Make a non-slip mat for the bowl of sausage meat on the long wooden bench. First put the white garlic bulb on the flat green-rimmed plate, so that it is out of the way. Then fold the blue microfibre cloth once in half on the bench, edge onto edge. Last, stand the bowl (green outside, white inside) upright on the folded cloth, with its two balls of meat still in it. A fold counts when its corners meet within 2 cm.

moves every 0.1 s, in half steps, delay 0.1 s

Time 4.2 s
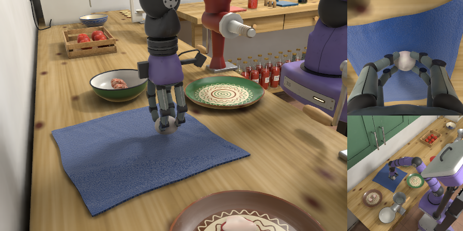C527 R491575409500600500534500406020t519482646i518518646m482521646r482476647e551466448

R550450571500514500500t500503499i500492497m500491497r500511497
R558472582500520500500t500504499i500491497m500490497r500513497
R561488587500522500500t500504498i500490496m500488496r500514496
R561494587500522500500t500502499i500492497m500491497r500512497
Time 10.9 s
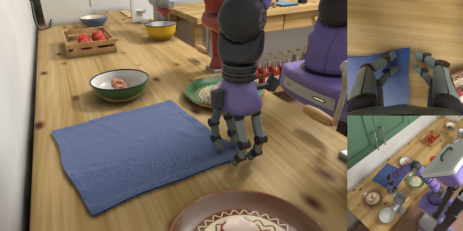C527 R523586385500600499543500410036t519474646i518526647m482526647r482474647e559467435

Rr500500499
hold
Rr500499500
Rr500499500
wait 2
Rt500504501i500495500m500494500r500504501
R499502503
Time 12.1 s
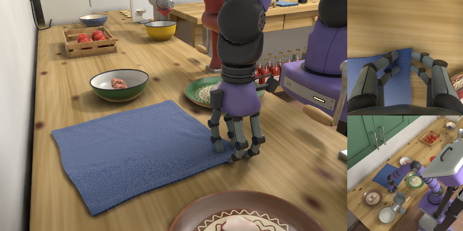C527 R523587387499600500543500410024t519480647i518520647m482519647r482479647e559466435

R499504505t500506500i500495500m500494500r500505500
R499502505t500506500i500495500m500494500r500505500
R499504505t500505500i500495500m500494500r500505500
R498504504t500506500i500495500m500494500r500505500
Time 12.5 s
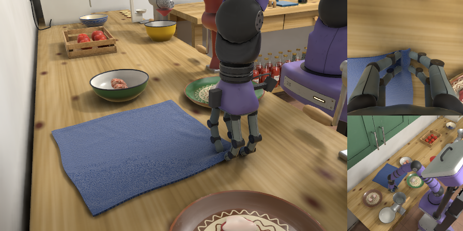C527 R522587388499600500543500410012t519486647i518515647m482513647r482485647e559466436

R498504504t500506500i500494500m500493499r500505500
R499504505t500506500m500492499r500505500
R499504505t500500499i500492499m500491499r500506500
Ri500495498m500492499r500506500
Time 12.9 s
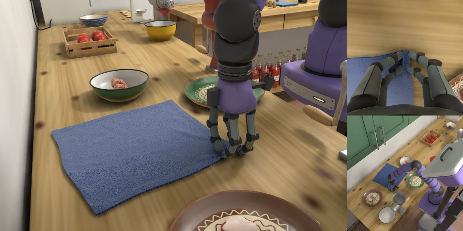C527 R522586389500600499543500410008t519491647i518515649m482510648r482489647e559466437

Rm500496498r500506499
Rt500505499i500492497m500490495r500506497
Rt500511496i500484493m500481491r500515493
Rt500516493i500476488m500473486r500522488
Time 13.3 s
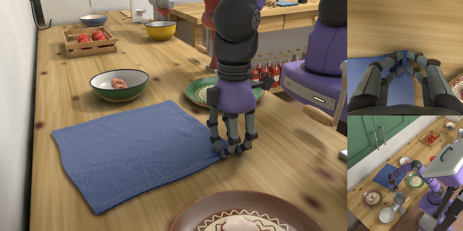C527 R521587389499600499543500410003t519491646i518510647m482508648r482491647e559466437

Rt500517492i500475487m500473485r500524488
R499490503t500516492
R494470510499498498500
R490448522496498498500r500523488
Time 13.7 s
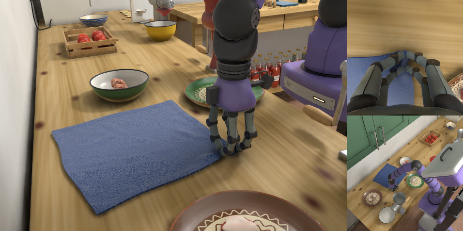C527 R521584390500600499543499410001t518492646i518510647m482507648r482491646e559465439

R484428532494500497500
R478422542493498495500
R471426554492498493500
R465438564490498494500
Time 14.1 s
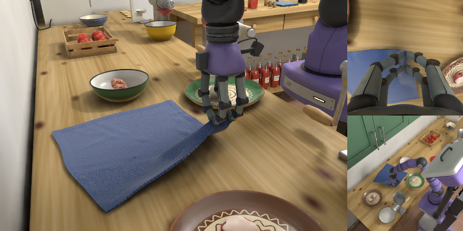C527 R516568399503600493544493410001t519492646i518510647m482507648r482491646e562457451

R463450572490498494500
R461468580490498494500
R457488582490498494500
R456506585492498493500
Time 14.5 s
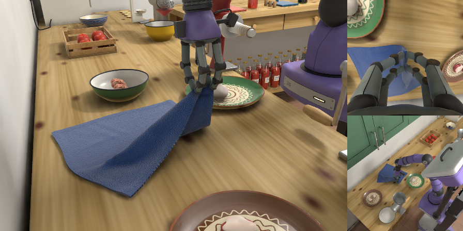C527 R508561416507599485545484412001t519492646i518510647m482507648r482491646e562455463

R457524582492498493500
R459538577491498496500
R462546570491498496500
R468544562494498497500
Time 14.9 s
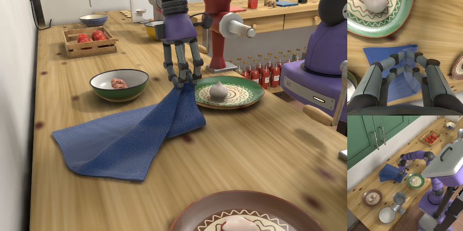C527 R499568433512597479546476414001t519493646i518510647m482508648r482491646e554459473

R475540549
R481536536
R484536532
R484536532
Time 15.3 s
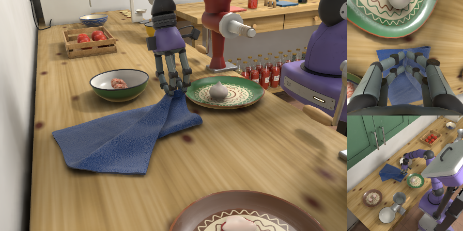C527 R494577442513597478546474415001t519493646i518510647m482508648r482491646e548464477

R485532527
R492524518
R496512509
hold
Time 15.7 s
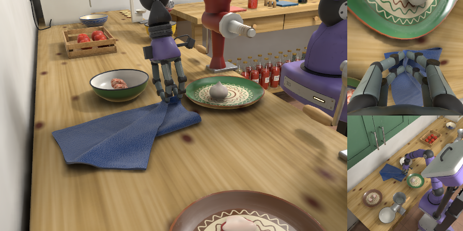C527 R492582446513597478546474415001t519493646i518510647m482508648r482491646e545467479

hold
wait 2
R502498499t500515493
R500496500t500508496i500483491m500482490r500515492
R500496500t500494499i500500497m500501496r500498498
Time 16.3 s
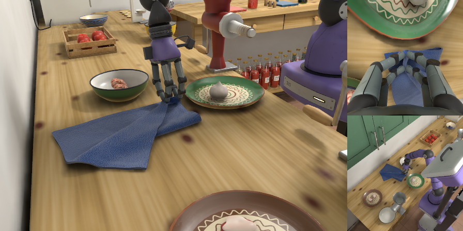C527 R492582446512597478546475415001t519492646i518510647m482508648r482491646e545467479

R500496500t500483501i500514499m500516499r500485500
R500494500t500481501i500517500m500519499r500482501
R500492500t500485501i500517501m500518501r500483502
R499482503t500495500i500508500m500509500r500492500
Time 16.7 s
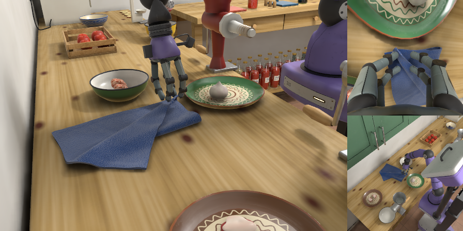C527 R492580446512597478546475415034t519474646i518524647m482524646r482476646e545467479

R498468501i500502500m500502500r500498500
R494452494500496500500
R491444480501488502500t500501500
R485460449504470507500
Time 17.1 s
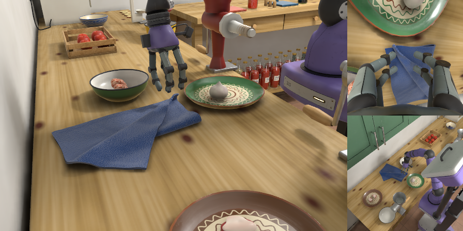C527 R491571444513597478549475417037t519473646i518526646m482526646r482474646e549464478

R482482420506454510500
R480498405509448511500
R482504400509448511500
R485504398507448512500e478528434
